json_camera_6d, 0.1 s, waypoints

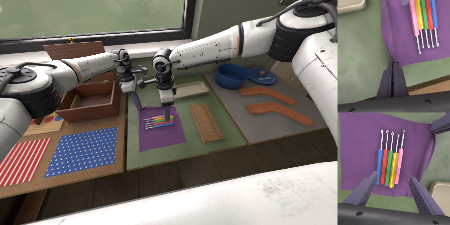R -17 -2 557, 0 61 79, -20 -77 60, 76. L -161 -26 618, 14 75 65, 15 64 -76, 2. Base. Head -10 52. Camera 495, 0 -62 -79
{"right": {"position": [-0.017, -0.002, 0.557], "rotation": [-0.981, 0.153, -0.123, -0.196, -0.774, 0.601], "gripper": 0.076}, "left": {"position": [-0.161, -0.026, 0.618], "rotation": [0.980, -0.198, 0.023, 0.146, 0.636, -0.758], "gripper": 0.002}, "base": [0.000, 0.000, 0.000], "head": [-0.176, 0.908]}

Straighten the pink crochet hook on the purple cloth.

{"right": {"position": [-0.024, 0.020, 0.560], "rotation": [-0.980, 0.144, -0.136, -0.197, -0.772, 0.604], "gripper": 0.076}, "left": {"position": [-0.161, -0.026, 0.618], "rotation": [0.980, -0.198, 0.023, 0.146, 0.635, -0.758], "gripper": 0.000}, "base": [0.000, 0.000, 0.001], "head": [-0.192, 0.903]}
